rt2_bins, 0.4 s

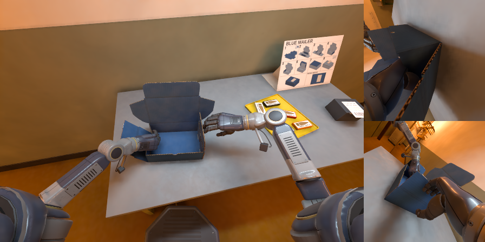R 447 -134 123, 19 47 -86, 1 88 48, 56, tips 15 11 124, 21 82 125, 4 82 125, -12 82 122, -28 85 109. L 473 147 29, 79 2 -61, 11 98 17, 0, tips 15 -42 123, 23 -57 126, 3 -50 125, -12 -45 121, -27 -48 109. Base. Head 0 53. Camera 105 0 656, 61 0 -80, 0 -100 0

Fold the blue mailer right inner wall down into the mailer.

0 134 161 102 65 92 140 105 128 128 128 128 128 128 128 128 128 128 128 128 128 128 128 128 128 128 128 128 128 255 128 128 128 128 128 128 128 128 128 128 128 128 128 128 128 128 128 128 128 128
